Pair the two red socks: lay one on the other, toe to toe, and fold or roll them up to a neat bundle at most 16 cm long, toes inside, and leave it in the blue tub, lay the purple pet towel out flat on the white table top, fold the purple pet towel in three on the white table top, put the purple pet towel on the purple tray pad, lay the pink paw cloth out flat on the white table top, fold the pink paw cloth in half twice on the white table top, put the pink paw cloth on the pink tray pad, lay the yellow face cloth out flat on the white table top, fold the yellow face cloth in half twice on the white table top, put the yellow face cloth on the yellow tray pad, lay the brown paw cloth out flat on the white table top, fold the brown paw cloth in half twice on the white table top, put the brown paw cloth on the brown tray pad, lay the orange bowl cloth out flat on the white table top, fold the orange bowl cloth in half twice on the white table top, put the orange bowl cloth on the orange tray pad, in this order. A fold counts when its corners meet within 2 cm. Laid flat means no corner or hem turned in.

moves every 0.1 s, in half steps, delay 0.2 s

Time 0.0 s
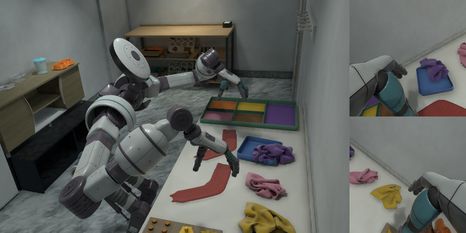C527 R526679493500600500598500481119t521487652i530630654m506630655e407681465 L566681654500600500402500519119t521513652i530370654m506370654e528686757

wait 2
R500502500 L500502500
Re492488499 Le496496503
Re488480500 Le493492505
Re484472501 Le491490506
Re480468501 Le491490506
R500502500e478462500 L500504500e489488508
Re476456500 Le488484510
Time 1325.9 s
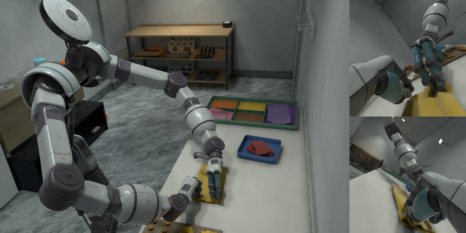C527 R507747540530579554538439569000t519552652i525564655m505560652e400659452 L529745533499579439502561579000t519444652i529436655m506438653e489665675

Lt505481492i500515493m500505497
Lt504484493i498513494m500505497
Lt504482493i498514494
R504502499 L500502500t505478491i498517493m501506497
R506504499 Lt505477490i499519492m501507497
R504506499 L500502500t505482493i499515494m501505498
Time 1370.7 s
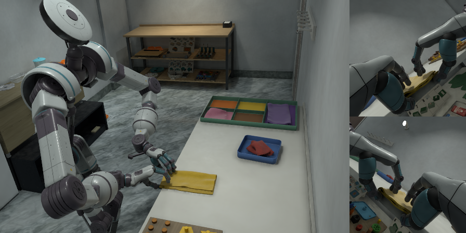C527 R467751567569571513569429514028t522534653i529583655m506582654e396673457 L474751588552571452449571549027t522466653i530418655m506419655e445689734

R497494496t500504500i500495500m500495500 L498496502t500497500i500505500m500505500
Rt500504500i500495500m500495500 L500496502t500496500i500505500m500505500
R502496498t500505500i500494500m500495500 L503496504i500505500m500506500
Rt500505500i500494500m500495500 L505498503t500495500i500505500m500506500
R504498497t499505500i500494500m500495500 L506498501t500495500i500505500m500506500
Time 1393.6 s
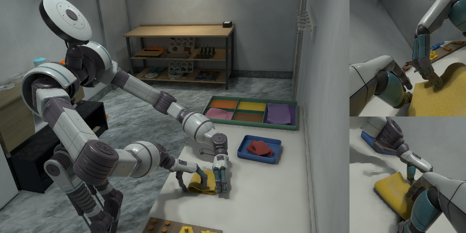C527 R505747555519598499598481498071t521512653i530604654m505604655e428644463 L537748545499581442502558581007t521456653i530428655m506428654e471694681

L494500501
L494500501
L496500503
L496500503e503496506
hold
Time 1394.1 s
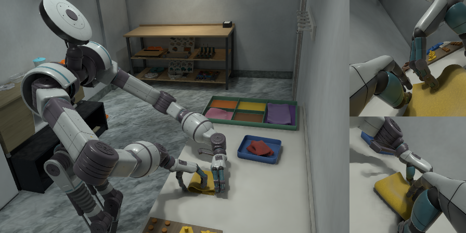C527 R505747555519598499598481498071t521512653i530604654m505604655e428644463 L535748546499581442502558581008t521456653i530428655m506428654e471694683

hold
hold
R496486501 L508498497t500501500
R494474501t501503500i500498500m501498500e499480494 L516494497t500503500i500498500m500498500
R497464496t501504500m501499500 L523478504t500504500
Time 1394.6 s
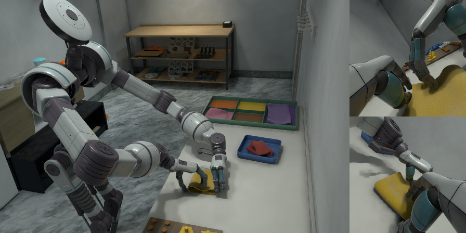C527 R505746555519598499598481498071t521512653i530604654m505604655e428644462 L535748546499581441502559581008t522456653i530428655m506428654e471694683

R500462490500498500500t501511500i500494500m500497500 L523464518t500502500
R499472484502492498500t500503500i500497500 L518458531506494501500t500502500i500497500m500497500
R501484482501484494500t500504500i500495500m500495500 L511462539513488504500e524446559
R504492479503476491500t500502500i500495500m500495500 L507466541519484505500t500503500i500496500m500497500
R508494478504470489500t500503500i500495500m500495500e456484471 L506474546523480504500t500501500i500498500
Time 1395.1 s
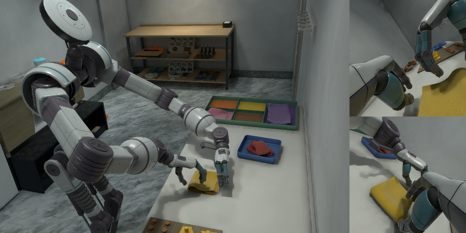C527 R505739553522598501598478503060t522519653i530599654m506600655e423638458 L540740551501584445498555584015t521460653i530425655m506424654e475686689

R508496476504468489500t500503500i500495500m500495500 L504478548525478506500t500503500i500497500m500497500
R510498476504468489500t500503500i500495500m500495500 L504480548525478506500t500502500i500499500m500498500
R510500478504468489500t500504500i500495500m500495500 L502484548525478506500t500504500i500497500m500497500
R513500480506468489500i500495500m500495500 L500486545525478506500t500501500i500499500m500499500e540376517
R515500481506470489500t500504500i500496500m500495500 L501488538525480506500t500503500i500496500m500497500e530396507
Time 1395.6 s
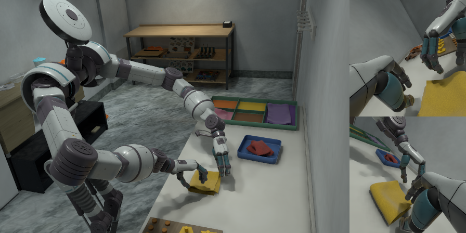C527 R508738548529595510590469529048t522523653i530591655m506592655e412636451 L541735564506594465478535591022t521463653i530421655m506421654e485658702

R514502485504470489500t500504500i500497500m500496500 L498494533523482506500t501500500i500499500m500499500e516430501
R516500487504470489500t500504500i500497500m500495500 L501490528523480506500t500504500i500496500m500496500
R519500491506468491500t499504500i500497500 L500492522521480506500t500501500i501500500m500499500
R519504493507468493500t499504500i500497500m500497500 L497496517519482507500t500504500i500497500m500497500
R521504492509468492500 L498496514517482507500t500501500i500499500m500499500
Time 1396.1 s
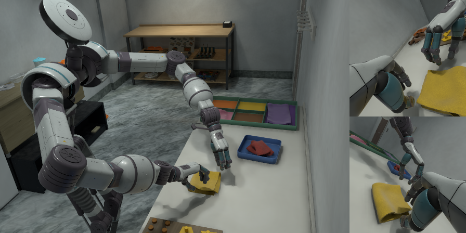C527 R512737545533591523576460552036t522529653i530585655m506585655e404641449 L541733574505599486461515591029t521467653i530417655m506417654e490640703

R523502492509468492500t501511498i500493499m500495499 L498492513516484507500t500503500i500497500m500497500
R521506490509468494500t500501500i500499500m500498500 L496496511516486509500t500501500i500499500m500499500
R525504494509468494500t500503500i500498500m500497500 L496496511514486510500t500503500i500497500m500497500
R526506497509468494500t500503500i500498500m500499500e515560526 L495498509514486508500t500501500i500499500m500499500
R526508499509468494500t501513497i500491498m500496499 L493500507514486508500t500503500i500497500m500497500
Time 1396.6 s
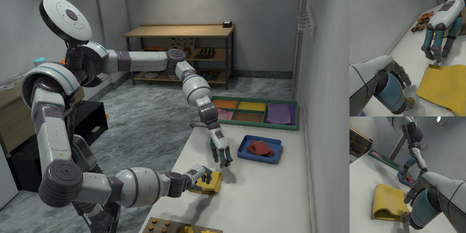C527 R517738543530588538555452568026t521535653i530581654m506581654e401657452 L540732578499600500447499585034t521469653i530415655m506415654e491637701

R524508500509470494500t500501500i500498500m500498500 L493498505514486508500t500501500i500499500m500499500
R525502502507476495500t500499500m500499500 L496496503511488506500t500502500i500498500m500498500
R519504505503482495500t500503500i500499500m500498500 L494500501509492505500
R511504502502488498500t500498500i500501500m500500501 L496502501507496503500
Rt500504499i500497499m500498499
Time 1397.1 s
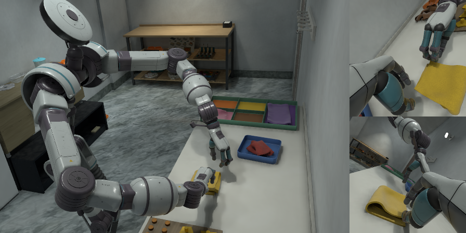C527 R523739544523583550535445576018t522540652i530577654m506578654e408667459 L538732580492599510438487578039t521471653i530412655m506412654e493635698

R502500500t499496501i500502501m500501500
Ri500502501
Rt500496501i500503501
R495496505t500499500i499500500
R488492512498504500500t501504499i500497499m500499500
R477488518494508503500t500501500i500498500
